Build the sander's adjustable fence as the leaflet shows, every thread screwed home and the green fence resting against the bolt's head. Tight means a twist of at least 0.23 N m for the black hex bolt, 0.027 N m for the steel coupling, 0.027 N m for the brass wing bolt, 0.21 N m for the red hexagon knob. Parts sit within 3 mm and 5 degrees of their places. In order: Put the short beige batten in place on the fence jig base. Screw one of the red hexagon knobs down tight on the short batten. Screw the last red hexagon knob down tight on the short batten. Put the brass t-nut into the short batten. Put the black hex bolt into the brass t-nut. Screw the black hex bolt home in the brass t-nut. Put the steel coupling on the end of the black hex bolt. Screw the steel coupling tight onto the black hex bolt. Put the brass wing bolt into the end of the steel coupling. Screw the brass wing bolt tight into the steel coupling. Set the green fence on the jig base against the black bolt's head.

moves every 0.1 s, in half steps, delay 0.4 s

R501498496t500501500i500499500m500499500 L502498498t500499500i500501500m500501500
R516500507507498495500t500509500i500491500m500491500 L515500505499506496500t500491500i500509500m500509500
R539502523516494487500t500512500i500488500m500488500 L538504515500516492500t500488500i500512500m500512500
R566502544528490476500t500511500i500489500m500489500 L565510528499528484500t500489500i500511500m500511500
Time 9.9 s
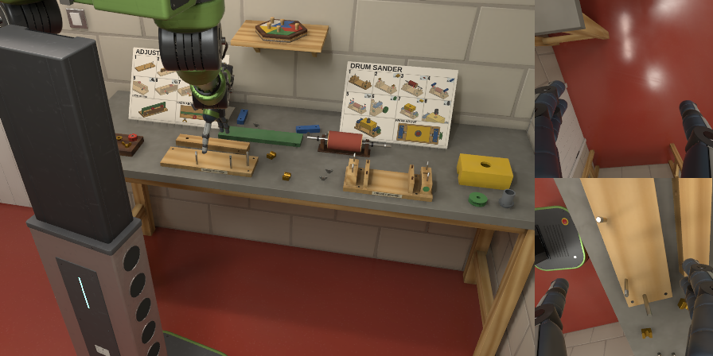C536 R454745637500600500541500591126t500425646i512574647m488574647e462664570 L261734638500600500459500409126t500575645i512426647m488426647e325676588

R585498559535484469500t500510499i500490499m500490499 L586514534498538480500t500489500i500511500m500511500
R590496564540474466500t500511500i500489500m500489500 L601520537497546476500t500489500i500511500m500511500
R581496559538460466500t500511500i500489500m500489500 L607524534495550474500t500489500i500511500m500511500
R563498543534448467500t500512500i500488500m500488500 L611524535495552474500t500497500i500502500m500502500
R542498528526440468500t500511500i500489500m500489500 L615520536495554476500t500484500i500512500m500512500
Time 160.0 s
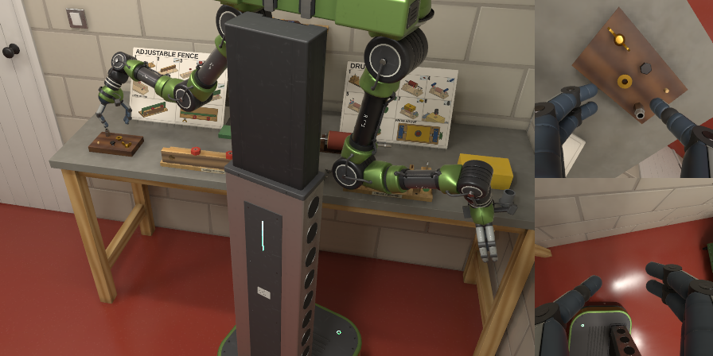C536 R648746496524588460464470412050t500466645i512533647m488533647e564717552 L354751679499600499411499454060t500539645i512462647m488462646e439699635

hold
hold
Lt500502501i500498501m500498501
L502498499t500511502i500490502m500490502
Lt500520503i500480502m500480503
Lt500527501i500470500m500471500
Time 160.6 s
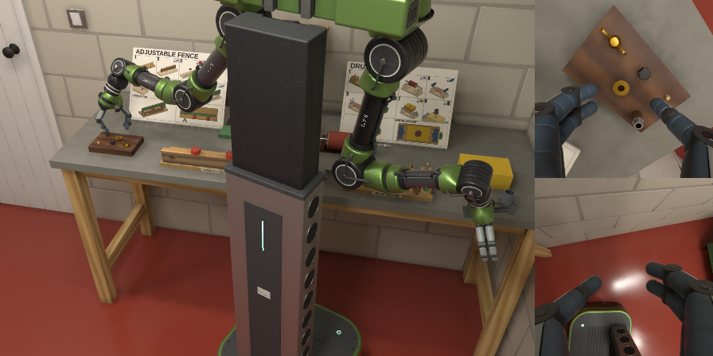C536 R648746496524588460464470412050t500466645i512533647m488533647e564717552 L354756678499600499411499454060t500539645i512462647m488462646e439699635

Lt500524499i500477499m500474498
Lt500517497i500483497m500483497
hold
L501498497
hold
Lt500492500i500508500m500509500
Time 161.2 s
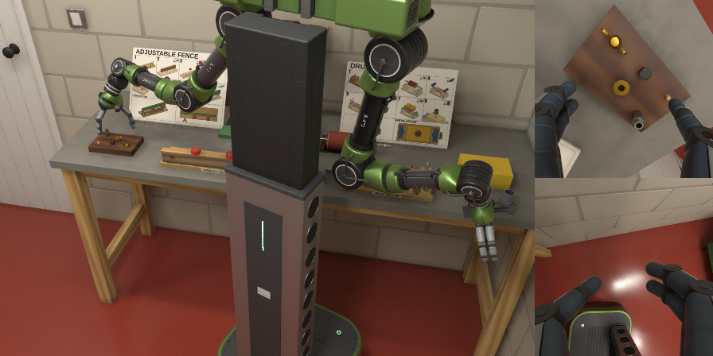C536 R648746496524588460464470412050t500466645i512533647m488533647e564717552 L354756678499600499411499454116t500567648i512433649m488434648e439699635

Lt500488500i500512500m500512500
Lt500489500i500512500m500511500
Lt500489500i500511500m500511500
Lt500489500i500511500m500511500
Lt500489500i500511500m500511500
Lt500490500i500511500m500511500
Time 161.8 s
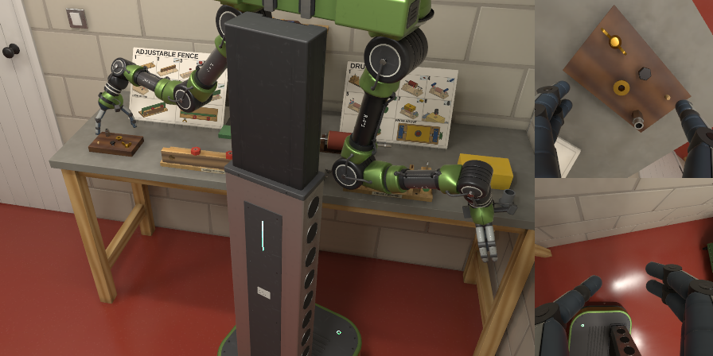C536 R648746496524588460464470412050t500466645i512533647m488533647e564717552 L354756678499600499411499454117t500568646i512434647m488434647e439699635

Lt500489498i500511497m500511497
Lt500489494i500511492m500511492
Lt500488489i500512487m500512487
Lt500488486i500512487m500512487
Lt500489489i500511491m500511491
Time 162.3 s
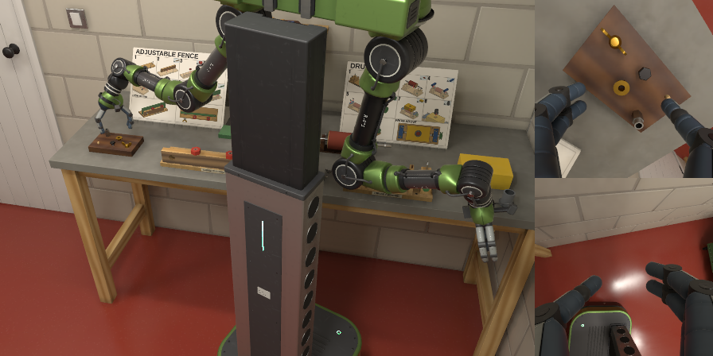C536 R648746496524588460464470412050t500466645i512533647m488533647e564717552 L354756678499600499411499454084t500552646i512450647m488450647e439699635

Lt500489494i500510496m500510496
Lt500490498i500509499m500509499
Lt500494499i500505499m500506499
Lt500499499i500501499m500501499
Lt500495498i500504499m500504499
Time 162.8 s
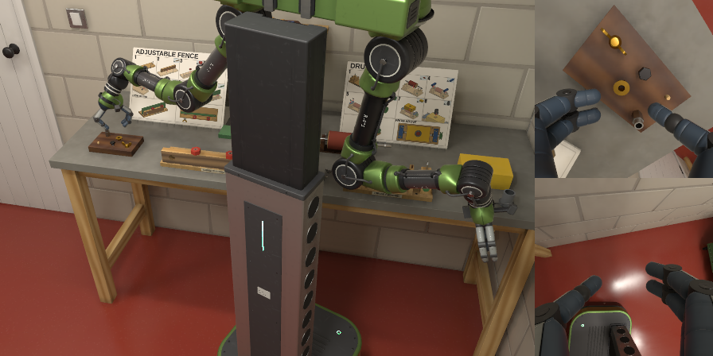C536 R648746496524588460464470412050t500466645i512533647m488533647e564717552 L354756678499600499411499454046t500533632i512470632m488470632e439699635

Lt500498500i500502500m500501500
Lt500496498i500503499m500503499
Lt500501501i500500501m500500501
L501512497t500500501
L503536497
L502556495
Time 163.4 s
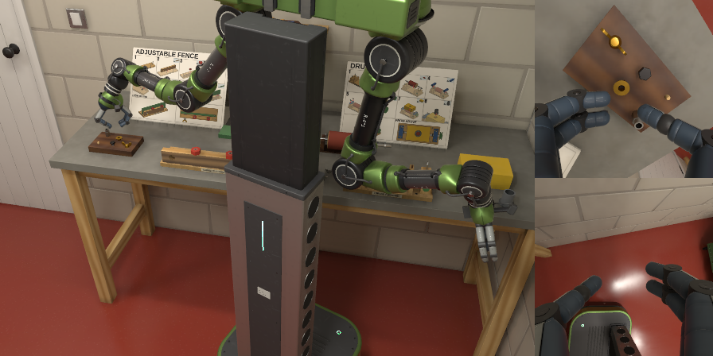C536 R648746496524588460464470412050t500466645i512533647m488533647e564717552 L354756678499600499411499454025t500522629i512479630m488479630e439699635

L503562497
L501554497
L502542499
L502528499
hold
hold
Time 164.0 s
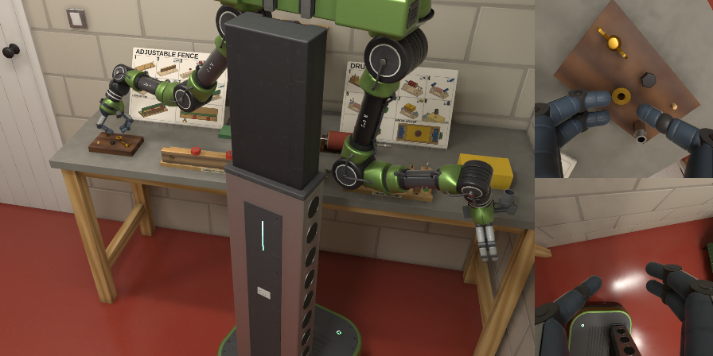C536 R648746496524588460464470412050t500466645i512533647m488533647e564717552 L354763678499600499411499454026t500522630i512479631m488479631e439699635

hold
hold
Lt500495500i500505500m500505500
hold
Lt500495500i500505500m500505500
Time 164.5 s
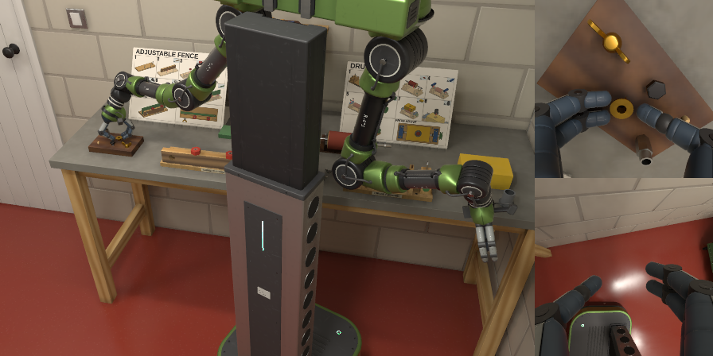C536 R648746496524588460464470412050t500466645i512533647m488533647e564717552 L354769678499600499411499454026t500522630i512479631m488479631e438698635

Lt500495500i500505500m500506500
Lt500499500i500505500m500501500
Li500505500
Lt500499499i500501499m500502499
Lt500496498i500501499m500504498
L502484499
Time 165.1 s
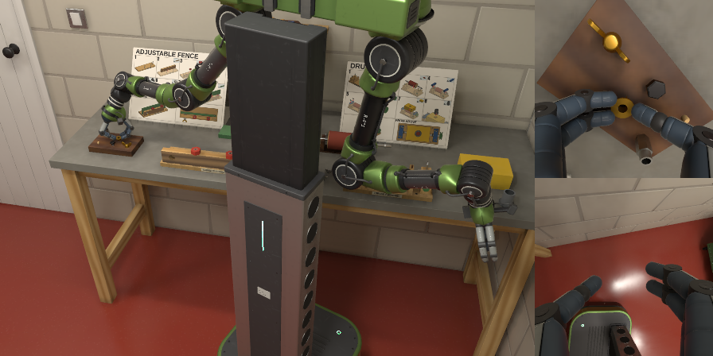C536 R648746496524588460464470412050t500466645i512533647m488533647e564717552 L354769678499600499411499454014t500516630i512485631m488484632e438698635

L503456501m500503499
L515440495487502500500i500501499
L540446482465508497500i500501499m500501500
L501500497500500500500t500498501i500503500m500502500
Lt500497502i500504501m500504501
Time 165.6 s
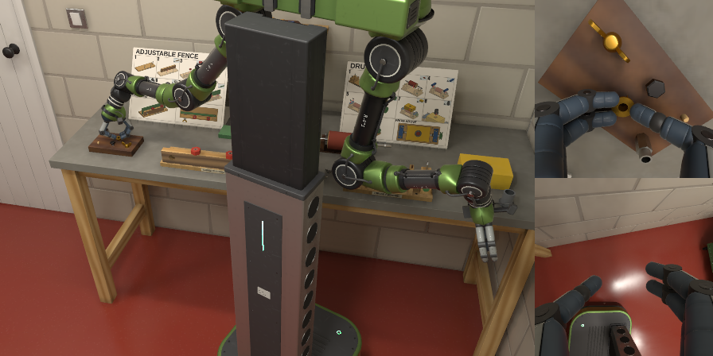C536 R648746496524588460464470412050t500466645i512533647m488533647e564717552 L354768678499600499411499454010t500514629i512487631m488486630e438698635

Lt500497501i500504501m500504501
Lt500496500i500505500m500505500
Lt500495500i500505500m500505500
R502502499t500501500i500498500m500498500 L502496499t500499500i500501500m500501500
R498504520511504502500t500510500i500490500m500490500 L506478500502500499500t500503500i500497500m500497500
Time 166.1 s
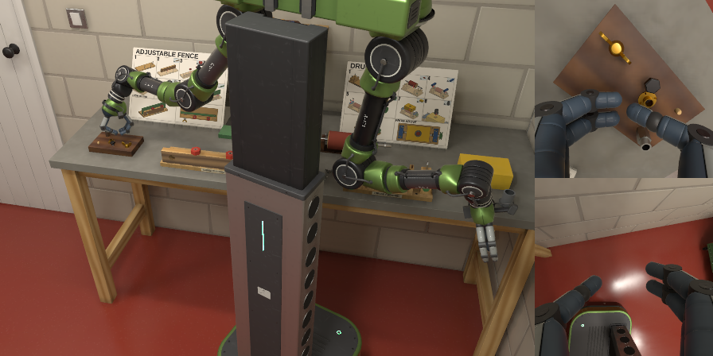C536 R648746496524588460464470412050t500466645i512533647m488533647e564717552 L355764678499600496411498455004t500511630i512490631m488490631e439699635

R489504548525510504500t500512500i500488500m500488500 L514454497501500496500t500510500i500490500m500491500
R481502579541516509500t500509500i500492500m500492500 L540450499503502484500t500514500i500486500m500486500
R474498602553518513500t500510497i500492498m500491498 L577466501502506470500t500512500i500487500m500488500
R473494616555514519500t500503500i500497500m500497500 L608488505504510456500i500492500m500492500
R476492625553508524500t500511497i500491498m500491498 L625500505504514450500
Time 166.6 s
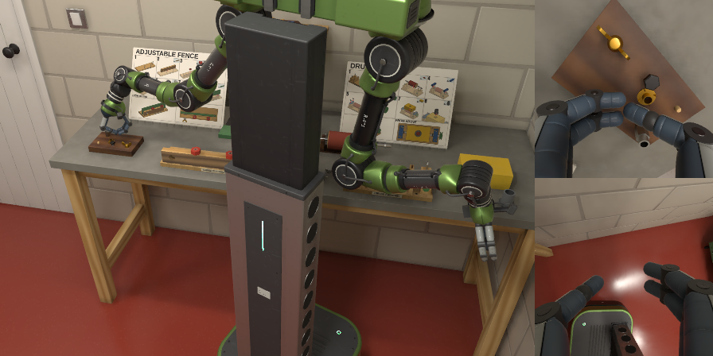C536 R648746497523590462463472411041t500470645i512528647m488528647e564717552 L355763678499600498411499455000t500509629i512492631m488492631e439699635

R484492631545498527500t500497502i500501501m500501501 L631504505505518447500
R494492634538488529500t500498502i500501501m500501501 L632502502506520445500
R501494635527478529500t500495502m500503501 L633498504509524446500
R505496636518470528500 L632494509509528448500
R503498637509464526500 L632490513511534452500
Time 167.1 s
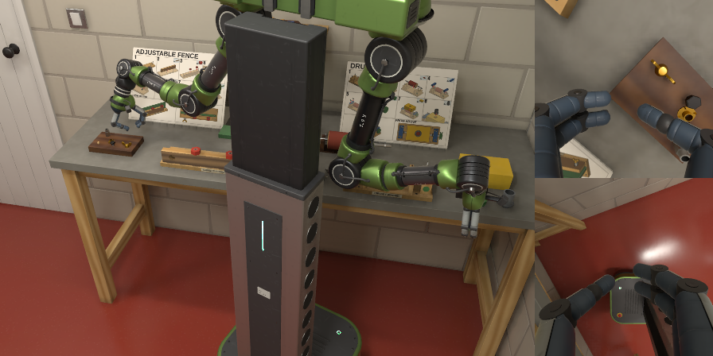C536 R643746520510599494456499410017t500483644i512517645m488517646e561716552 L373758679523597499411521460027t500523629i512478631m488479631e443702633

R499498636503460522500 L632486515513540453500
R490500635498458520500 L630482514515544457500
R481500634497456516500 L627482513518548460500
R473498635496456512500 L629482510519552464500
R465496637494454508500 L634482508522556467500
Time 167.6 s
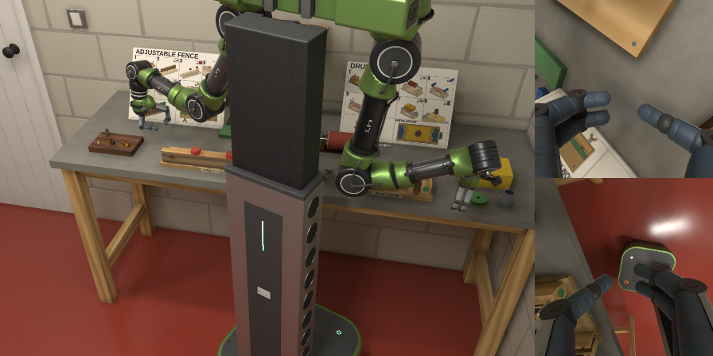C536 R642745549490599508472505404024t500479646i512520647m488520647e563717544 L401757681555583496418554479028t500523629i512478631m488478631e449706630

R458492635493454505500 L634486508525558470500
R453492633494454502500 L634492506528558471500
R448488630496454499500 L630496503528556471500
R444484630497454497500 L630496501527552469500
R439480627497452492500 L628494496526546465500
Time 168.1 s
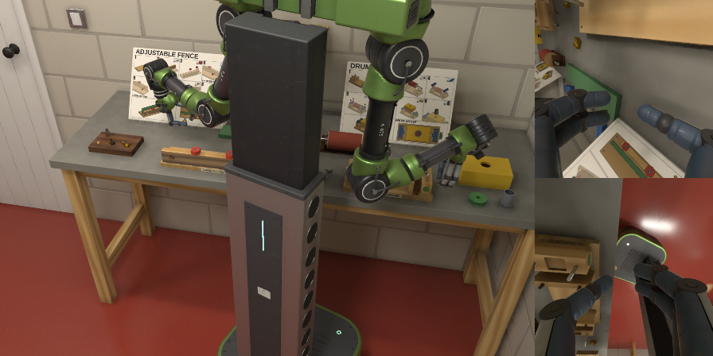C536 R637744577479598498503499400024t500479646i512520647m488520647e571719539 L429753683572568482434574514028t500523629i512478631m488478631e458710628

R431476624500452489500 L629490489525540462500
R422478616502448487500 L630486484522532454500
R413484609503446484500 L631480486518524449500
R403494600503442480500 L631476488512516445500
R394502596505440477500 L632472490506512445500
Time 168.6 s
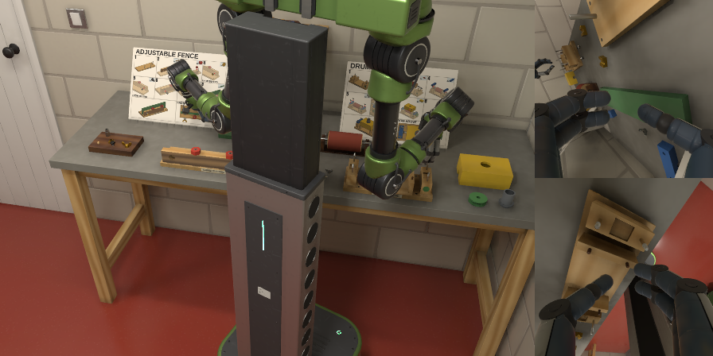C536 R626741604483598486536493407024t500479646i512520647m488520647e581719542 L456752684575557466463579550028t500523629i512478631m488478631e468714624

R389508588505436473500 L630470490500510445500
R385510576507434470500 L631468492492508446500
R386512561508434470500 L628468496484508448500
R389512552508434470500 L626468498476508451500
R392510542508436470500 L620470498470508457500
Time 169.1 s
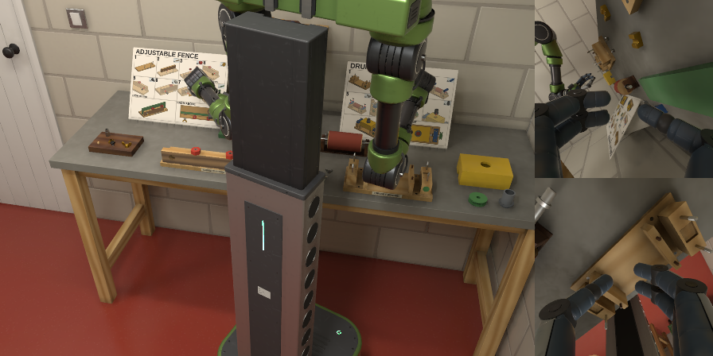C536 R608740626503599484568486428024t500479646i512520647m488520647e584718551 L483747681584532457500579561028t500523629i512478631m488478631e476717618

R397508538508436470500 L611474497468508463500
R404506529509440471500 L599478497468508469500
R416506519508446476500 L588480497469508473500
R427504511508454480500 L573484496473506478500
R441504506507464485500 L562486495477506483500
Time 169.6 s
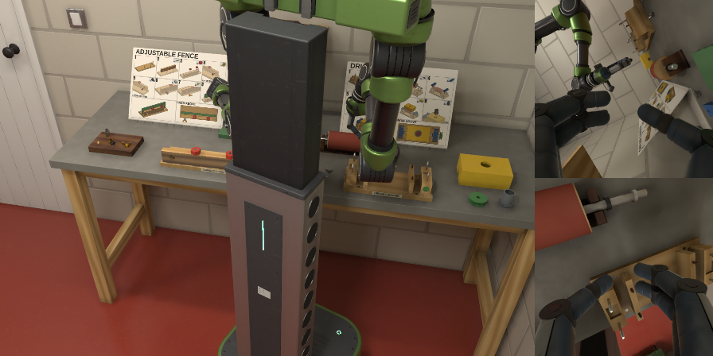C536 R585742639531595496589470465024t500479646i512520647m488520647e580718556 L509740680586496449532581549028t500523629i512478631m488478631e480717617

R458502502505474490500 L543490496483504489500
R477500500
hold
hold
L501498497
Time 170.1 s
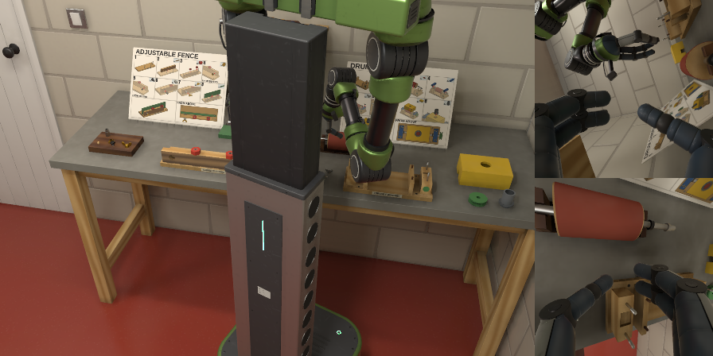C536 R570743644545588514589456495024t500479646i512520647m488520647e576718556 L525736680580471448549582530028t500523629i512478631m488478631e483717620

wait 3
R501498497
hold
hold
B500501501
B501504507
B501509516
B502515526
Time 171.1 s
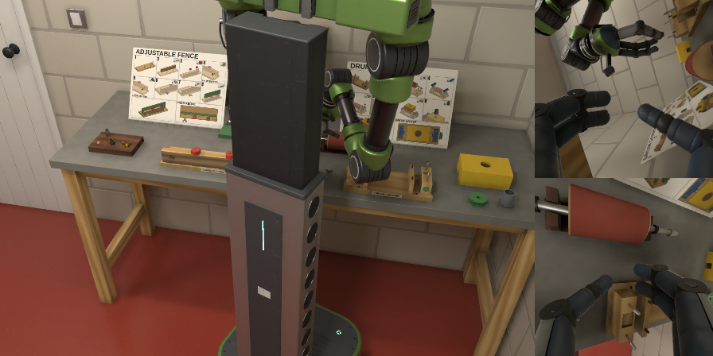C536 R568743644545588517589455498024t500479646i512520647m488520647e575718556 L527736680580468448550582527028t500523629i512478631m488478631e483717620

R496498499 B502522536
B503528546
B503533555
B503537562
B503540569
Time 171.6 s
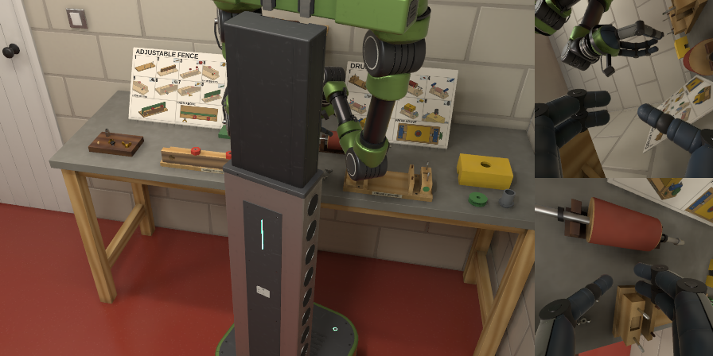C536 R560743649544588519589455503024t500479646i512520647m488520647e572718560 L517735682582469453548582530028t500523629i512478631m488478631e478717621

B503543574
B503546579
B503548581
B503549583
B504550583
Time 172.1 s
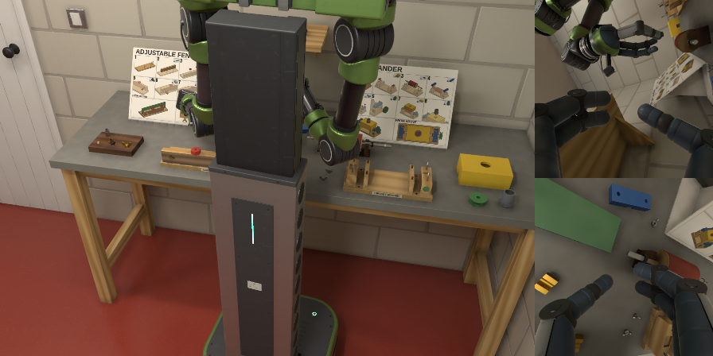C536 R522743666539588528586455522024t500479646i512520647m488520647e555718580 L473736689591469472541582540028t500523629i512478631m488478631e450717620

B504549583
B503547580
B502545576
B503542571
B503538565
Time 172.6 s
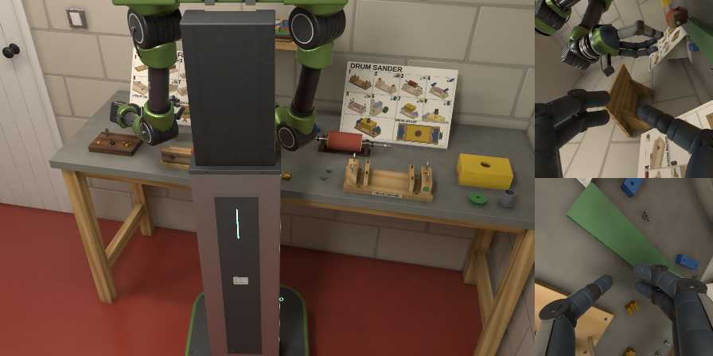C536 R467743674529588539576455547024t500479646i512520647m488520647e525718603 L413736682595469500527582550028t500523629i512478631m488478631e412717610

B503534558
B503529550
B503524541
B502518531
B501512520
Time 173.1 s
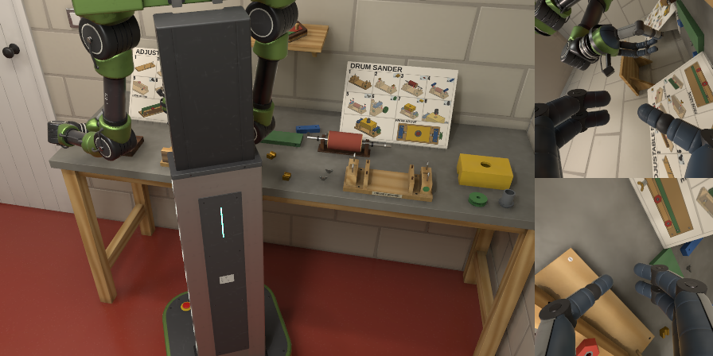C536 R418743668518588545561454565024t500479646i512520647m488520647e492718614 L365736661592468525513582556028t500523629i512478631m488478631e382717591

B501506510
hold
hold
hold
hold
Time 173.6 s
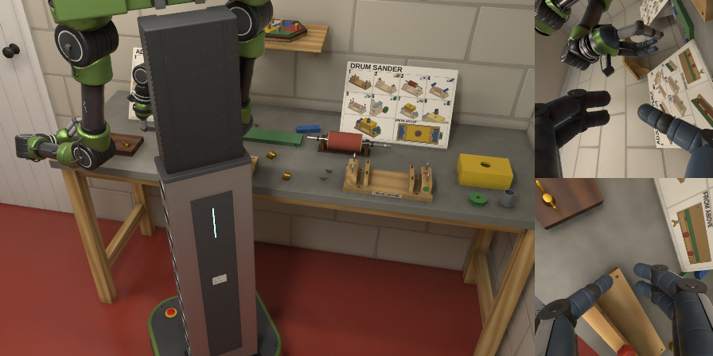C536 R397743661512588547553454572024t500479646i512520647m488520647e475718616 L344736648588468535507582557028t500523629i512478631m488478631e369717578

hold
R477508505496498499500 L486502499496500495500
R452518512492498501500 L472504505493502490500
R422528520485496504500 L457504518487506491500
R404532524480496503500 L451502531485512494500
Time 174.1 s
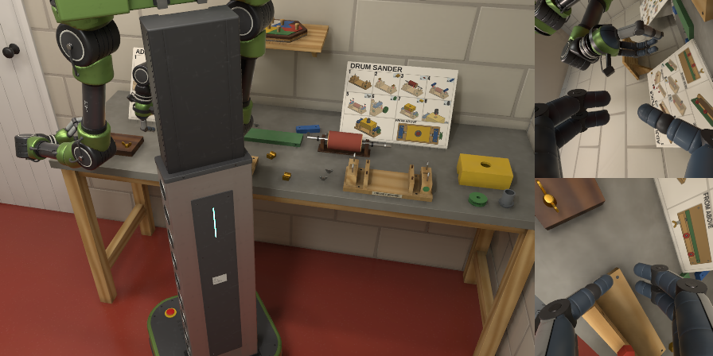C536 R397743661512588546553455572024t500479646i512520647m488520647e474718616 L345736648588469535506582557028t500523629i512478631m488478631e368717578

R391532528477496505500 L451500544483516503500
R386530532474498506500 L455496549485518507500
R386524532473500507500 L459492550490514507500
R390518529471500506500 L462490546496506505500
R398508525471502506500 L465492542505496504500
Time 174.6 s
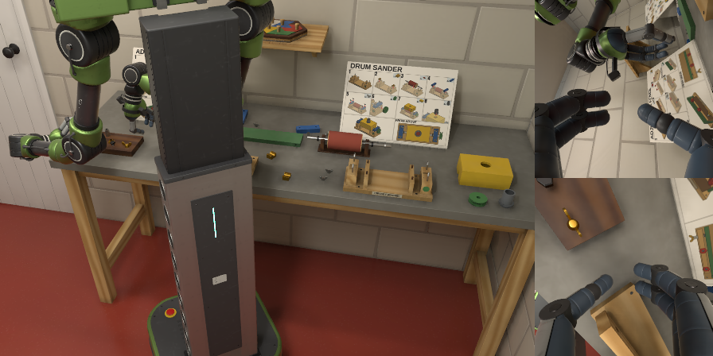C536 R384748664511591539552461576024t500479646i512520647m488520647e464715621 L337736651588466534513585551028t500523629i512478631m488478631e360714582

R406502521473504507500 L467494535510490503500
R417496519474506509500 L471496531514488501500
R428496517477506508500 L474498526514488501500
R449506513483504507500 L479498522514490501500
R470516508489504505500 L483498520512490501500
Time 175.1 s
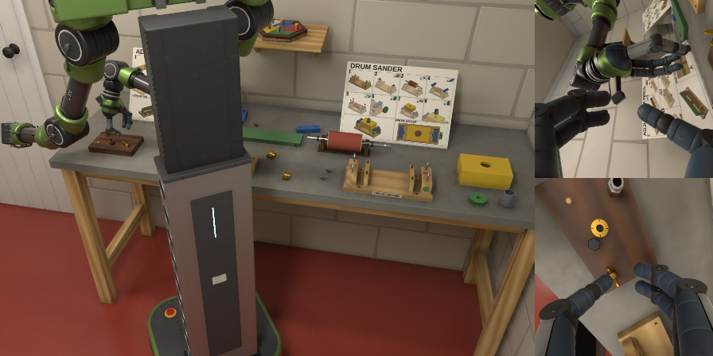C536 R360753670508598520553479582024t500479646i512520647m488520647e444705633 L328736662591470530513587547028t500523629i512478631m488478631e346706593

R489518505
L498496506503496502500
hold
hold
hold
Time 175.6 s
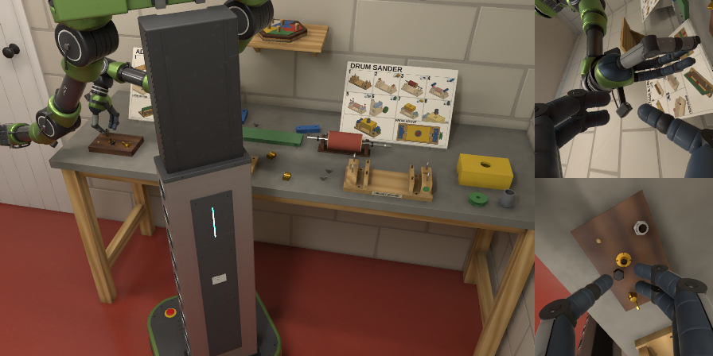C536 R347755673505600506556492582024t500479646i512520647m488520647e431693642 L323736667588467534509582556028t500523629i512478631m488478631e339701597

hold
hold
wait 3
R501514498t500503499i500498499m500498499
R498530499t500512496i500491497m500491497
R498542499t500503499i500497499m500498499
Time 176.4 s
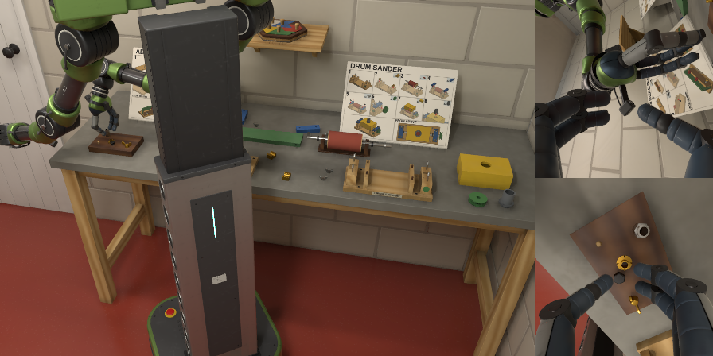C536 R347756673504600506557493582024t500479646i512520647m488520647e431692642 L322736668588468535508582557028t500523629i512478631m488478631e339701597

R498542499t500511496i500491498m500491498
R501536498499498502500t500497502i500501502m500501502
R503530500t500504499i500498500m500498500
R503522500t500495503i500504502m500503502
R503516500
R503508500t500496502
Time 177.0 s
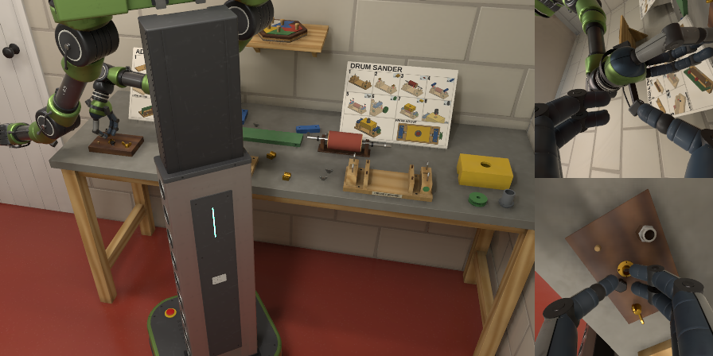C536 R347761673504600506557493582011t500486643i512514645m488515645e429691643 L322736668588468535508582557028t500523629i512478631m488478631e339701597

Ri500501500
Rt500498500
hold
hold
Rt500498501m500501500
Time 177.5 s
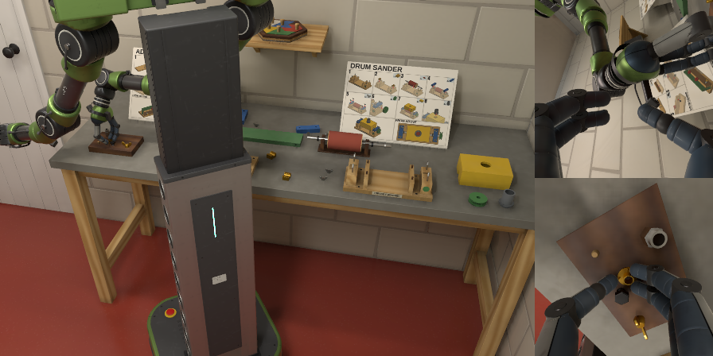C536 R346766673504600505556494583014t500484645i512516647m488515647e428689644 L322736668588468534508582557028t500523629i512478631m488478631e339701597

Rt500503501i500495500m500495500
R507500497
R508500499t500504500i500495500m500495500
R508500499t500506500i500495500m500495500
Rt500505500i500495500m500495500
Rt500501500i500495500m500495500
Rt500502499i500497499m500497499
Rt500505498
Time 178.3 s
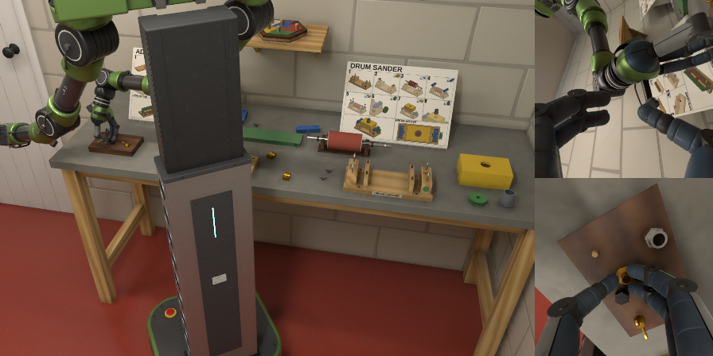C536 R346766673503600505556494583008t500486646i512512647m488511647e428689644 L322736668588468534508582557028t500523629i512478631m488478631e339701597

Ri500497498
hold
hold
R506498499
R506494499
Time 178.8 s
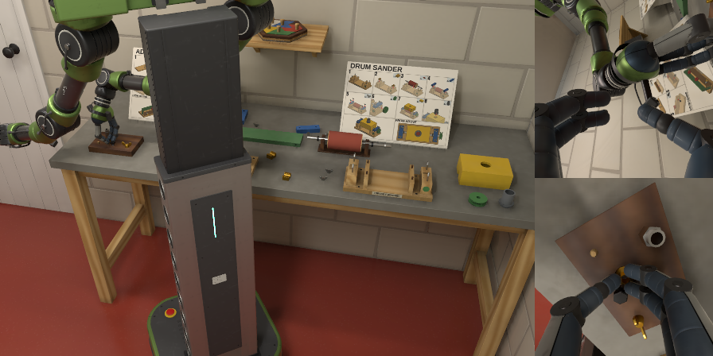C536 R347766674503600505556494582003t500488646i512509647m488507647e428690644 L322736668588468534508582557028t500523629i512478631m488478631e339701597

R504490498
R501486498
R501482498
R503478500
R503476500
R503474500
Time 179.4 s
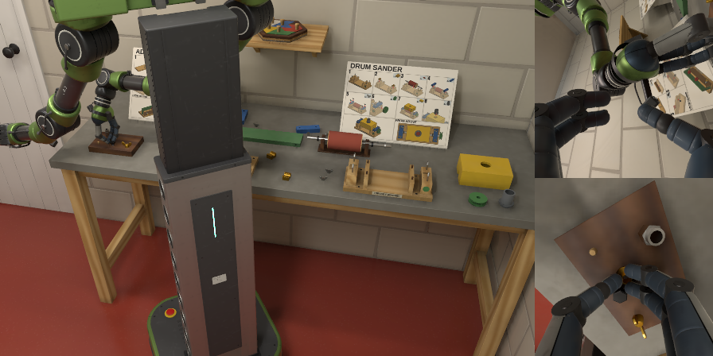C536 R347766673504600505556493582002t500490646i512509647m488508647e429690644 L322736668588468534508582557028t500523629i512478631m488478631e339701597

hold
hold
R504496498
hold
hold
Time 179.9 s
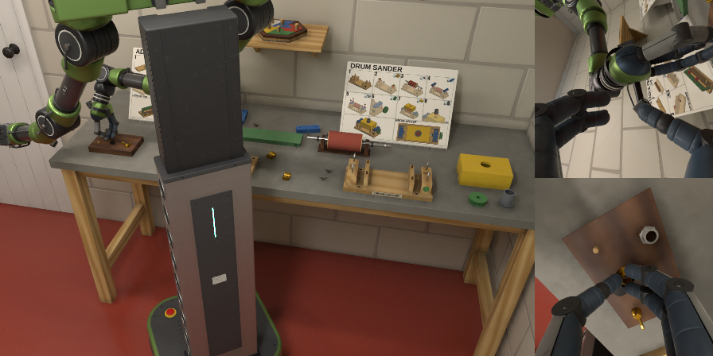C536 R347762674504600505556493582002t500490646i512509647m488508647e429691643 L322736668588468534508582557028t500523629i512478631m488478631e339701597

hold
R506474505497500500500 L516500502
R511450513492498504500 L527502507
R519436528482496512500 L539506511
R526440543472492522500 L547506514
R532446555466490527500 L556508515
R534450559464490533500 L561506514
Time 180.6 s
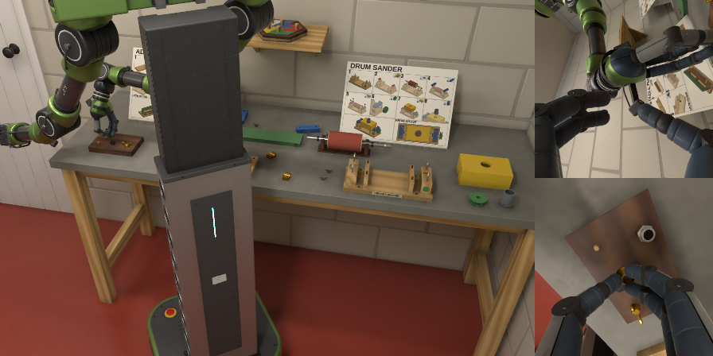C536 R347759674504600505556494583002t500490646i512509647m488508647e430691643 L323736668588468534508582557028t500523629i512478631m488478631e339701597

R532450558467494535500 L563506511
R530452554471498541500 L563504508
R528456547477502542500 L558502505
R526464539480508545500 L555500502
R526476521484516543500 L553500501
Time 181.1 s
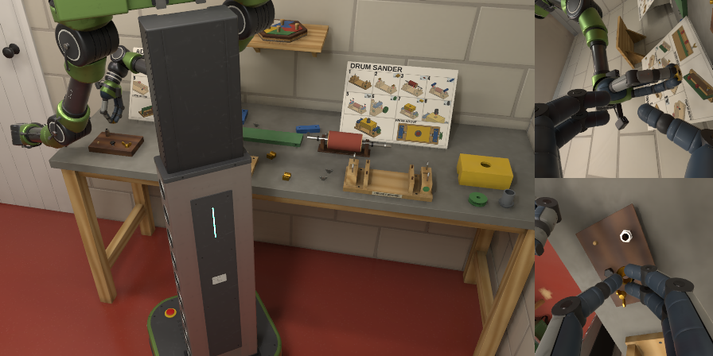C536 R352748683487598484550520584002t500490646i512509647m488508647e435691651 L333738671588468534508582556028t500523629i512478631m488478631e347706596

R525486506487522542500 L553500501
R529492484489526539500 L549500501
R533490467488526541500 L546496501
R540484455487518542500 L542494500
R543478450485508546500 L538490502
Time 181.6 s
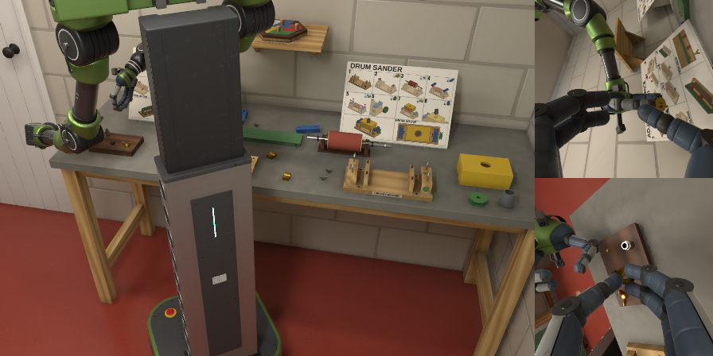C536 R356740691457586471543547577002t500490646i512509647m488508647e444694657 L345738672588468534508582557028t500523629i512478631m488478631e357711592

R544474453485500546500 L533490506
R543472457486498547500 L527490507
R534474463488502548500 L523492506
R526480467488510543500 L519492504
R516488477492510531500 L516494502
